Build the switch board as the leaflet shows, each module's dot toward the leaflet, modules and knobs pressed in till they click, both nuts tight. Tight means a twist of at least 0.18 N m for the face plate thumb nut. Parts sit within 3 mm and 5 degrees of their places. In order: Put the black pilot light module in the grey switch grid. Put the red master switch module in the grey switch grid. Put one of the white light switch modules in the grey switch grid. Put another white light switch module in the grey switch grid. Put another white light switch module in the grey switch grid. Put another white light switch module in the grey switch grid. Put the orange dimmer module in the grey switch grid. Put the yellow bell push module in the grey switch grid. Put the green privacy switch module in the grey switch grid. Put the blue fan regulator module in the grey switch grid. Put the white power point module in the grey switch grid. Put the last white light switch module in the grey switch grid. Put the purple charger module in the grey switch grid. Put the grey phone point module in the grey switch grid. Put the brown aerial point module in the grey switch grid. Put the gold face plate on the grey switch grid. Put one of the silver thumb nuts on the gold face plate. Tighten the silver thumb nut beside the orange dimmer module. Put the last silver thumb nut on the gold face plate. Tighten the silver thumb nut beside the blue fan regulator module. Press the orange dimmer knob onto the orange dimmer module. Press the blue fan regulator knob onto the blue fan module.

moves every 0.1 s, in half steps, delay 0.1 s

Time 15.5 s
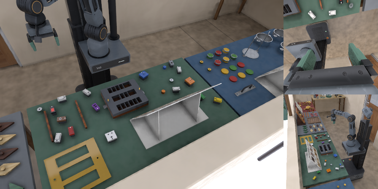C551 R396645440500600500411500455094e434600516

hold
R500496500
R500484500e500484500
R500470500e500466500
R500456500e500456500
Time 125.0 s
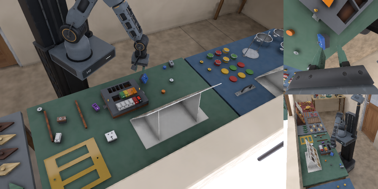C551 R510700460501600500401501512036e459583473

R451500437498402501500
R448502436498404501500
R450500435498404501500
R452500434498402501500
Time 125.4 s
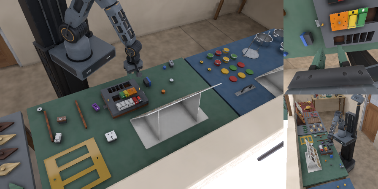C551 R500699446501600500417501444036e454581467

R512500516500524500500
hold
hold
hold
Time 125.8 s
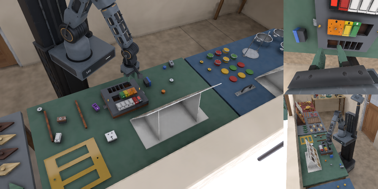C551 R498699444501600500424501435036e453581467

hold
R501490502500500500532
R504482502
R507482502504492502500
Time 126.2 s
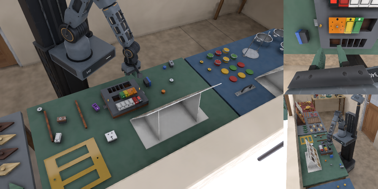C551 R499699445501600500422501438036e452581467

R515488507508482507500
R526496516515466517500
R538498524520450525500
R551498529525436534500
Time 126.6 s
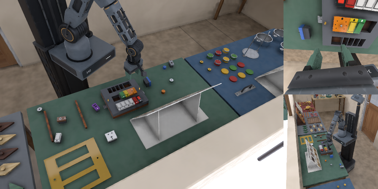C551 R502696447495600505431500428060e454582467

R560498531523424542500
R563498528517418547500
R563498526511420549500
R558508522504428546500
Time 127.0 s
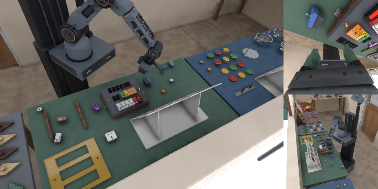C551 R514695453461592509477500403068e472594467

R552524517499438540500
R538544512495450531500
R528558507493464520500
R515556504495480511500
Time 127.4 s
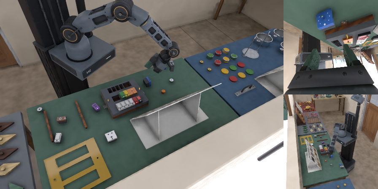C551 R525700457436576485524501403068e487613474

R508546501498492504500
R503532500
R500520500
hold
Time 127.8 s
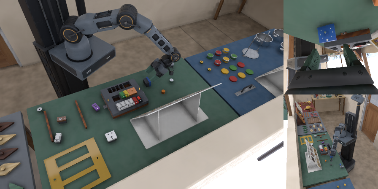C551 R527710458434572478533500405068e492623476

R499502498
hold
hold
R494522502500490500500
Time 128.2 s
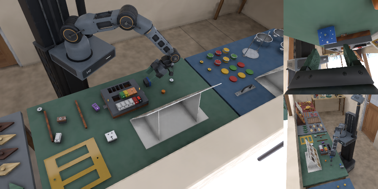C551 R527711457434572478532500405068e492624476

R490544503500482500500
R491554504500486500500
R494548502500492500500
R497536500
